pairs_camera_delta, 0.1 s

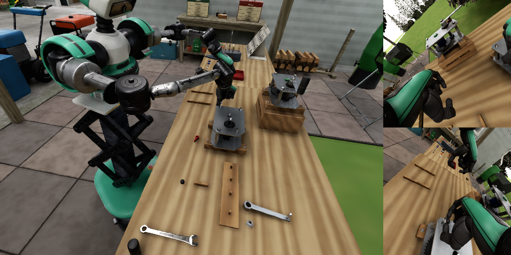R 135 -112 902, -6 78 62, 43 -54 72, 7, tips 17 31 107, 18 62 108, 6 44 64, -10 42 57, -21 41 52. L 173 -271 1038, -5 78 62, -99 -10 4, 16, tips 17 -25 106, 17 -68 107, 6 -43 74, -10 -40 66, -21 -39 60. Base. Camera 1447, 5 -78 -62

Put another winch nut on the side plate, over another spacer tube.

R: position x=+2 y=+3 z=+3 rotation rx=+0.0 ry=+0.2 rz=-0.2 grip=-7 thumb thumb_x=+0 thumb_y=+3 thumb_z=-1 index index_x=+1 index_y=-4 index_z=-2 middle middle_x=+0 middle_y=+0 middle_z=+0 ring ring_x=+0 ring_y=+0 ring_z=+0 little little_x=+0 little_y=+0 little_z=+0 | L: position x=+0 y=+0 z=+0 grip=+1 thumb thumb_x=+0 thumb_y=+0 thumb_z=+0 index index_x=+0 index_y=+0 index_z=+0 middle middle_x=-1 middle_y=+0 middle_z=+0 ring ring_x=+0 ring_y=+0 ring_z=+0 little little_x=+0 little_y=+0 little_z=+0 | base forward=+0 left=+0 turn_left=+0.0
